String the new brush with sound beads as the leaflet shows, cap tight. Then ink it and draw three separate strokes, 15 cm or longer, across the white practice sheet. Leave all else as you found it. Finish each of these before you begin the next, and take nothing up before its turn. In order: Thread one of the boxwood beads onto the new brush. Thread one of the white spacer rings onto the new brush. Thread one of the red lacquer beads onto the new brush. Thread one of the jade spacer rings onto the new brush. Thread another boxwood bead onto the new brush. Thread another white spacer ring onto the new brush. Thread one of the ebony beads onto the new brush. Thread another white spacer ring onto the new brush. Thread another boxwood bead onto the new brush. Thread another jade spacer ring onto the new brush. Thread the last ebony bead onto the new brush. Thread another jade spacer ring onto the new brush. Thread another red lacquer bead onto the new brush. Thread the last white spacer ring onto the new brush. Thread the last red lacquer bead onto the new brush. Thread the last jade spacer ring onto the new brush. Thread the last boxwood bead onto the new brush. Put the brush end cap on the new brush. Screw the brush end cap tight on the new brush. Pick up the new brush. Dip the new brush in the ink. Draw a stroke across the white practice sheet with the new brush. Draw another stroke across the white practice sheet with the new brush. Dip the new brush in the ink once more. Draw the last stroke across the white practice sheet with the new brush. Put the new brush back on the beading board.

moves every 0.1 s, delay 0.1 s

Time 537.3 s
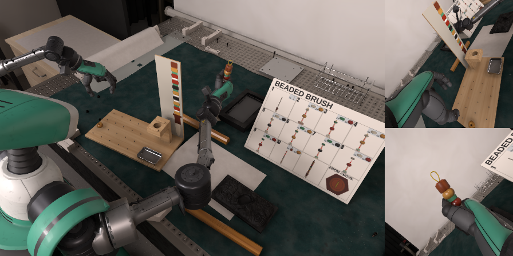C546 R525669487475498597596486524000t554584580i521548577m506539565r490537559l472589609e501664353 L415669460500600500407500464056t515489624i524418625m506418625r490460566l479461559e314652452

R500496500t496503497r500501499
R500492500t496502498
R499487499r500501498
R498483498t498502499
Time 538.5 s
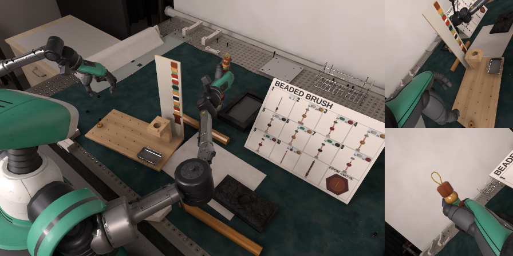C546 R525657486475497597596486524000t552585579i521546576m506540565r490537560l472589609e502656351 L415669460500600500407500464056t515489624i524418625m506418625r490460566l479461559e314652452

Rr500502497
hold
hold
hold
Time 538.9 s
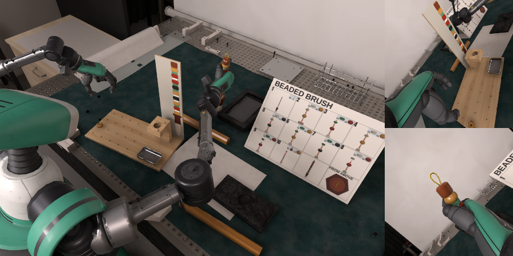C546 R525657486475497597596486524000t552584579i521546575m506539565r490536560l472589609e502656351 L415669460500600500407500464056t515489624i524418625m506418625r490460566l479461559e314652452

Rt498502499
hold
hold
hold
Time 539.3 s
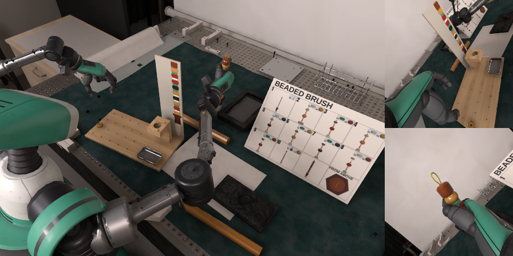C546 R525657486475497597596486524000t552584580i521546575m506539565r490536560l472589609e502656351 L415669460500600500407500464056t515489624i524418625m506418625r490460566l479461559e314652452

hold
Rt498502498
hold
hold
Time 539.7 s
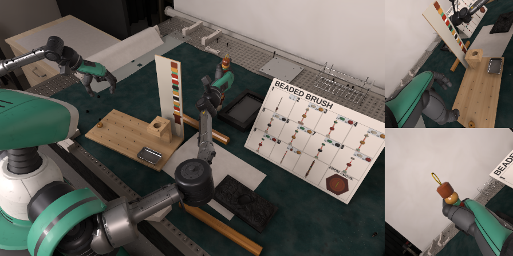C546 R525657486475497597596486524000t552585580i521546576m506539565r490536560l472589609e502656351 L415669460500600500407500464056t515489624i524418625m506418625r490460566l479461559e314652452

hold
hold
hold
hold
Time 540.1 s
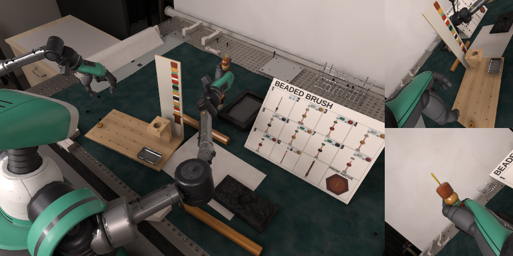C546 R525657486475497597596486524000t553584580i521546576m506539565r490536560l472589609e502656351 L415669460500600500407500464056t515489624i524418625m506418625r490460566l479461559e314652452

hold
hold
hold
hold
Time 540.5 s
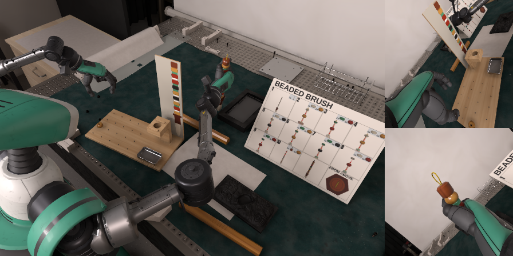C546 R525657486475497597596486524000t552584580i521546576m506539565r490536560l472589609e502656351 L415669460500600500407500464056t515489624i524418625m506418625r490460566l479461559e314652452

Rt498502498
hold
hold
hold
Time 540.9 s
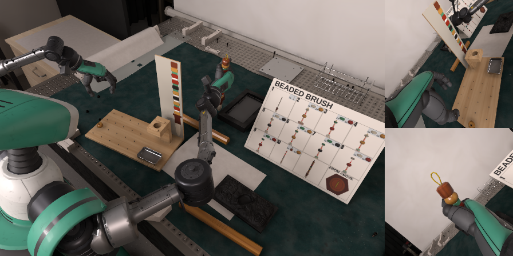C546 R525657486475497597596486524000t552584579i521546576m506540566r490536560l472589609e502656351 L415669460500600500407500464056t515489624i524418625m506418625r490460566l479461559e314652452

hold
hold
hold
hold
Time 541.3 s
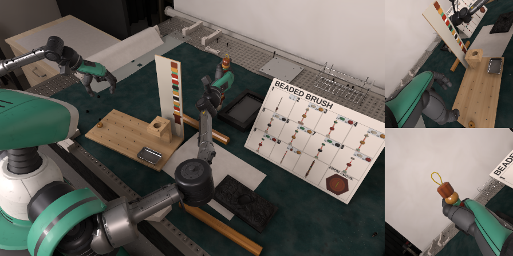C546 R525657486475497597596486524000t552585579i521546575m506539565r490536560l472589609e502656351 L415669460500600500407500464056t515489624i524418625m506418625r490460566l479461559e314652452

hold
hold
hold
hold
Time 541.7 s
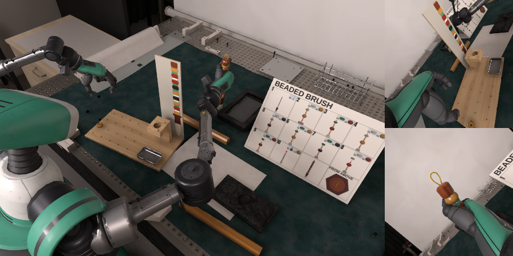C546 R525657486475497597596486524000t552584579i521546576m506539566r490536561l472589609e502656351 L415669460500600500407500464056t515489624i524418625m506418625r490460566l479461559e314652452

hold
hold
hold
hold
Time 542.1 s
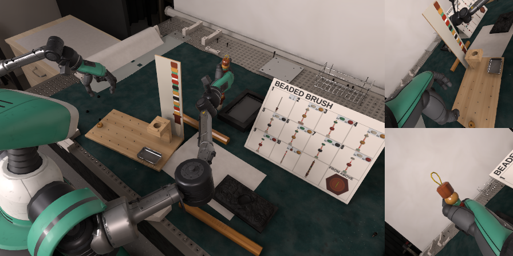C546 R525657486475497597596486524000t552585579i521546575m506539565r490536560l472589609e502656351 L415669460500600500407500464056t515489624i524418625m506418625r490460566l479461559e314652452

hold
hold
hold
hold
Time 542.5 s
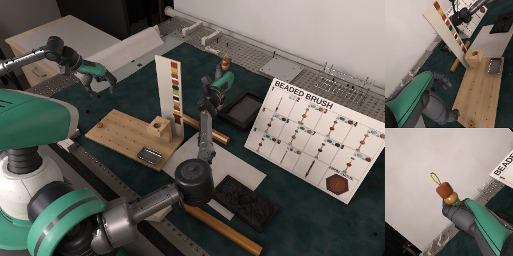C546 R525657486475497597596486524000t552585579i521546575m506539565r490536560l472589609e502656351 L415669460500600500407500464056t515489624i524418625m506418625r490460566l479461559e314652452

hold
hold
hold
Rt498502498
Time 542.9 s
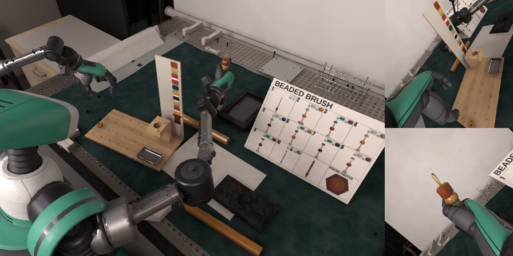C546 R525657486475497597596486524000t552584579i521546576m506540565r490536560l472589609e502656351 L415669460500600500407500464056t515489624i524418625m506418625r490460566l479461559e314652452

Rt498502497
Rt498502498
hold
hold
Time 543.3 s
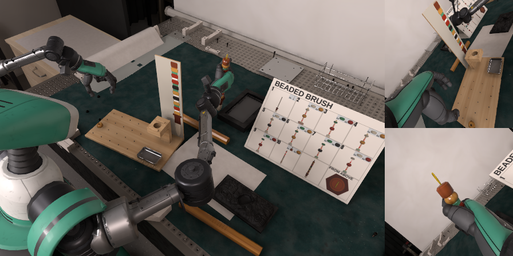C546 R525657486475497597596486524000t552584579i521546576m506540565r490536560l472589609e502656351 L415669460500600500407500464056t515489624i524418625m506418625r490460566l479461559e314652452

Rt498502499
Rt498502498
hold
hold
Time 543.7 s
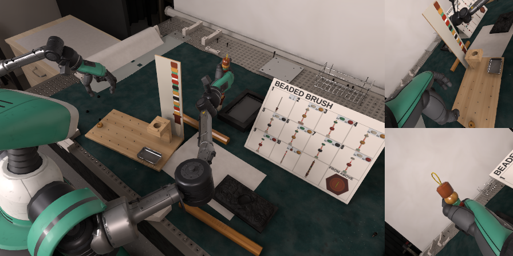C546 R525657486475497597596486524000t552584579i521546576m506539565r490536560l472589609e502656351 L415669460500600500407500464056t515489624i524418625m506418625r490460566l479461559e314652452

Rt498502499
hold
hold
hold
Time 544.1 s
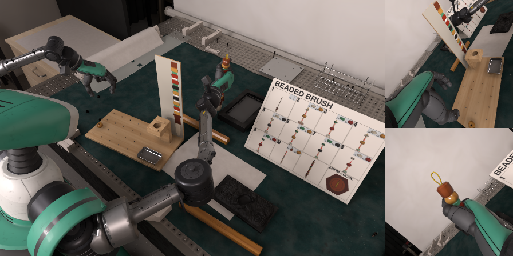C546 R525657486475497597596486524000t552584580i521546576m506540565r490536560l472589609e502656351 L415669460500600500407500464056t515489624i524418625m506418625r490460566l479461559e314652452

hold
hold
hold
hold
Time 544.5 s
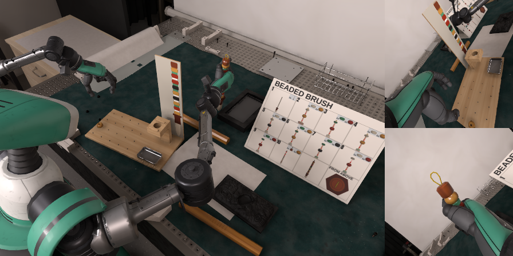C546 R525657486475497597596486524000t552584580i521547576m506539566r490536561l472589609e502656351 L415669460500600500407500464056t515489624i524418625m506418625r490460566l479461559e314652452

hold
hold
hold
hold
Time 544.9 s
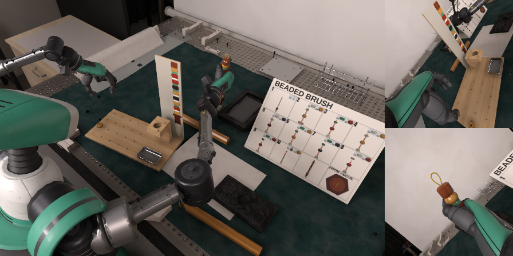C546 R525657486475497597596486524000t552584580i521546576m506539566r490536561l472589609e502656351 L415669460500600500407500464056t515489624i524418625m506418625r490460566l479461559e314652452

hold
hold
Rt498502498
hold
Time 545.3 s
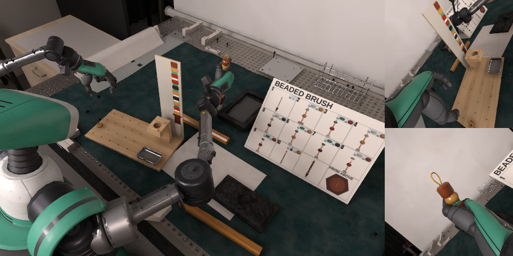C546 R525657486475497597596486524000t552584580i521546576m505540566r490536560l472589609e502656351 L415669460500600500407500464056t515489624i524418625m506418625r490460566l479461559e314652452

hold
hold
hold
hold
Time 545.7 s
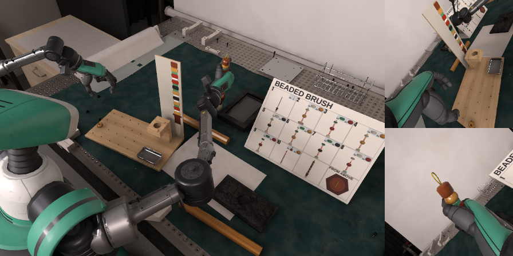C546 R525657486475497597596486524000t552584580i521546576m506540566r490536561l472589609e502656351 L415669460500600500407500464056t515489624i524418625m506418625r490460566l479461559e314652452

hold
Rt498502497
Rt498502498
hold
